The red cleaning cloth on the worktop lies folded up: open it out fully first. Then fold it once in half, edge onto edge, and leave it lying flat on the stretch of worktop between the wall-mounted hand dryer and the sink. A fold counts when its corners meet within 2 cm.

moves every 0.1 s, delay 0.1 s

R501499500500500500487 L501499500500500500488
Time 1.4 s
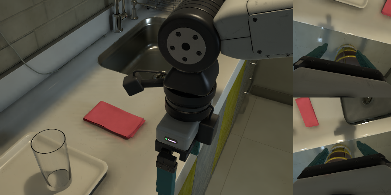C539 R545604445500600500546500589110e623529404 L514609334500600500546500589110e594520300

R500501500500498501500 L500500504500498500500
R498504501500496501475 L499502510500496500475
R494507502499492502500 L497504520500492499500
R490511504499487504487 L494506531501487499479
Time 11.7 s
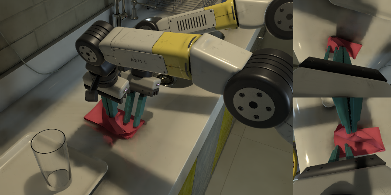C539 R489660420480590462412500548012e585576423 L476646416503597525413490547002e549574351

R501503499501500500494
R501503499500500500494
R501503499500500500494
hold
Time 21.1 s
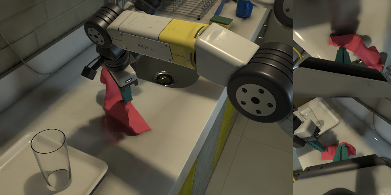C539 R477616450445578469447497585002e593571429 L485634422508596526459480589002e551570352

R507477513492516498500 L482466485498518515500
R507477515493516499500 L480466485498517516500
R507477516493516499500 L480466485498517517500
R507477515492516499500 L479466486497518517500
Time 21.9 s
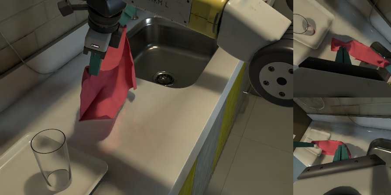C539 R481597464433571479492522597002e599564430 L464604413470593523523484596002e556560347

R498482514491513505500 L473471502496515521500
R498484511492511505500 L476474501496513519500
R499488508494509504500 L482481501498509514500
R500493505496506503500 L490487500499506509500
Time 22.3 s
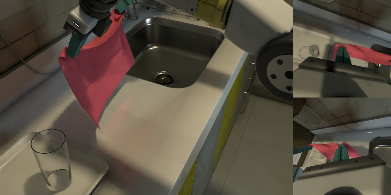C539 R479590470425564483507534594002e603562432 L453593414451583526544498590002e558556347

R501496502 L496494500
R501498499 L500498499
R501499498 L501500499500500501500
L502499498
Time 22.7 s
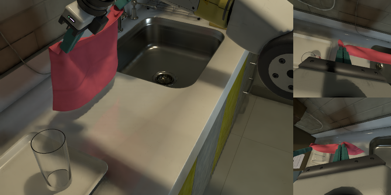C539 R479589471424562483509536593002e603561432 L452592414448581527546500589002e558556346

hold
hold
hold
R504503497499501498500 L504503497500500498500
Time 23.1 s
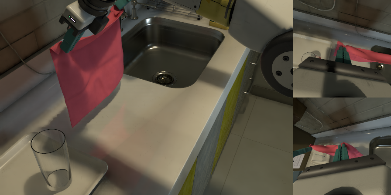C539 R479589471424562483509536593002e603561432 L452592414448581527546500589002e558555346

R508507495498501495500 L508507495499500496500
R513511492497501492500 L512512493497500494500
R517517490496501489500 L517516490496500492500
R521522489495501486500 L522521488495500490500
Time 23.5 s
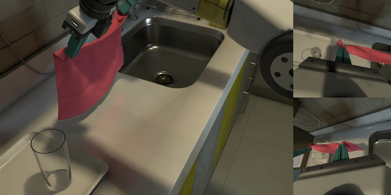C539 R484595468431570482515539591002e603560431 L456597412455586524546500589002e558555346

R524527487494501485500 L525525486494501489500
R526531485494501485500 L528530485494501489500
R528534484494501484500 L530533483494500489500
R530537484495501484500 L532536482494500488500
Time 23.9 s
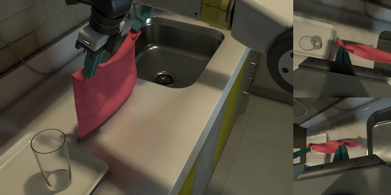C539 R494608463448582476526542587002e603559430 L468610406470594516547500588002e560551343

R530539483496500485500 L534537481494500488500
R531539483496500486500 L534538481494500488500
R531539484496501486500 L534537482494500488500
R530538484497501488500 L534538482494500488500
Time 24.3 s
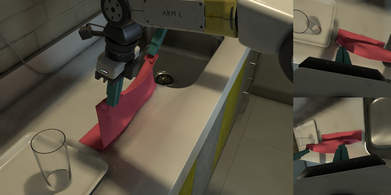C539 R508626456467590470536541584002e605556429 L483627398488599507547499588002e561549341

R530537484499500490500 L533536483494500488500
R530535485500500491500 L532535483494500489500
R529533485501500493500 L532535483494500489500
R528533484502501494500 L531533484494500489500
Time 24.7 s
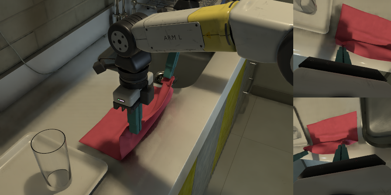C539 R520643449479593470541537584002e608552427 L497644391505600498546500589002e560549340

R528532485502501494500 L530531484495500490500
R527528486502500495500 L528528485496500492500
R524523487501500497500 L526524486497500494500
R520516489501500498500 L521519488498500496500
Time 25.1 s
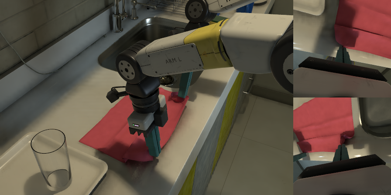C539 R532656443485595472544532584002e611548426 L509657385517598491546500589002e559551341

R517512492 L516513491
R512507494 L512508494
R508504496 L508504496
L504502497
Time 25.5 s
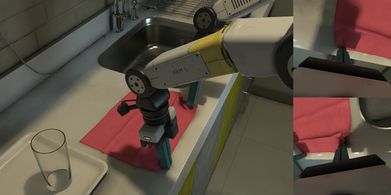C539 R537660441486595473544531584002e613546425 L514661382519598491546500589002e560549340

R501500498
hold
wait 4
R500499500
hold
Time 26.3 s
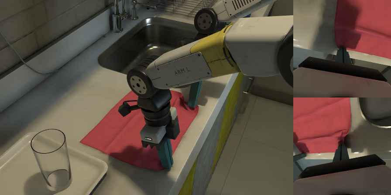C539 R537660440486595473544531584002e613546425 L514661382519598491546499589002e560549340

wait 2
R501499499500500500514 L500503499500500500518
R501499499500500500512
L499504497
L498505496499500500500
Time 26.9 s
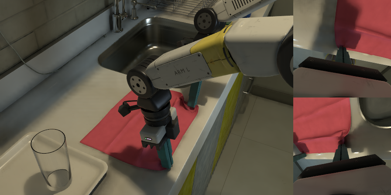C539 R537660441486595473544531584002e612546425 L514661382519598491546499589017e560549340

R500499499501500500500 L498505493
R500498499502500499500 L498505492
R501494497506500497500 L498504493
R501490495510500495500 L499504495
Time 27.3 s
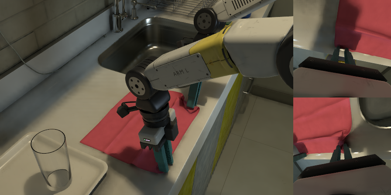C539 R537659441487596475545528585014e612545423 L513661380519598491546500589020e560549339

R497489488511500494500
R494492482510500495500
R491500476507499497500
R491507475
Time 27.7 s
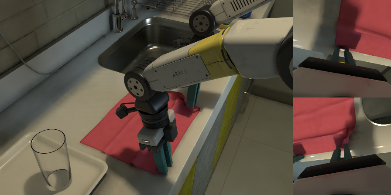C539 R535656435494599489546512588014e607541412 L513661380519598491546500589020e560549339

R496512486
R502513500
R508508510
R513503514
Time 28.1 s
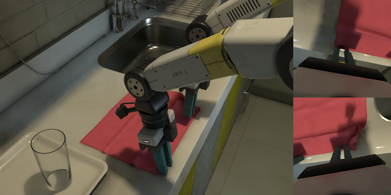C539 R534661431495599491545510588014e606543412 L513661380519598490546500589020e560549339

R515501517
R516500518
R517500518
R517501517
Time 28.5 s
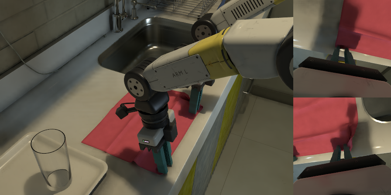C539 R540661439495599491545511588014e610542416 L513661380519598491546500589020e560549339

R518501516
R518499516500500500511 L501503497500500500504
R513493513501501499500 L500498497500500501500
R507487507502500499500 L499491497501500503500
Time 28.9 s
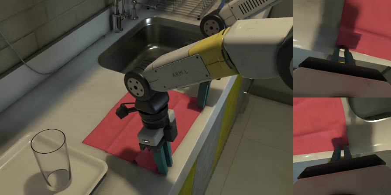C539 R547661445495599490545511588014e613541418 L513661380518598491546500589020e560549339

R497482499504500498500 L495484497504500508500
R490482494506500497500 L492481497506500512500
R489487493506500497500 L493485498506500511500
R492492494504500498500 L495491499504500508500
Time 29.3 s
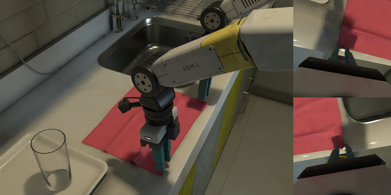C539 R545654446498600497546503589024e612538413 L510655379506600497546500589024e567540333

R496496497502500499500 L497495500502500504500
R499498499
hold
hold
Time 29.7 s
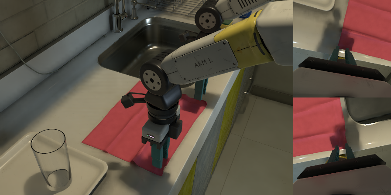C539 R543653445500600500546500589024e611538411 L509653379500600500546500589024e568539332

hold
hold
hold
L500500500
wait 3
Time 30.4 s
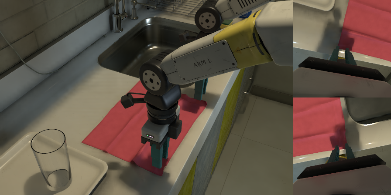C539 R543653445500600500546500589024e611538411 L509654379501600500546500589024e568539332

R501504494500501500500 L502502500500501501500
R501509488501502500500 L502506500500502501500
R501514485501503500500 L503510500500503500500
R502516486500503500500 L504512500501503500500
R504514494 L503512500
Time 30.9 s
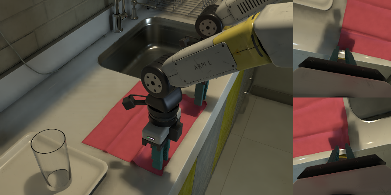C539 R544658440500600500549500587024e609539410 L509657379500600500549500587024e567540333

R506510501 L502510499
R507505507 L502507499
R507502509 L501505499
R505502507 L501504499
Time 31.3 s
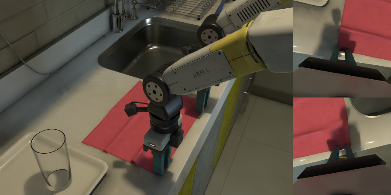C539 R546662441500600500550500587024e609539411 L510661380500600500550500587024e566541334

R503502504 L501503499
R502502502
hold
hold
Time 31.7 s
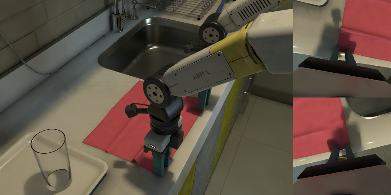C539 R546662443500600500550500587024e609540412 L510662380500600501550500587024e566542334

R501502499500500500490 L501502500499500500490
R500502498500500500490 L502502501499500500490
R500502496501500499490 L503502503500500500490
R499502495 L504502503
R499502496500500500493 L503502502499500500493
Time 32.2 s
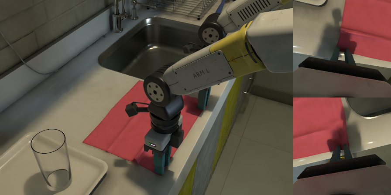C539 R546662442500600501550499587014e609540411 L511662381500600500550500587014e566542335

R499502496499500500493 L503502502500500500493
R500502497500500500493 L503503502500500500493
L502503499500500500495
R501501498500500500494
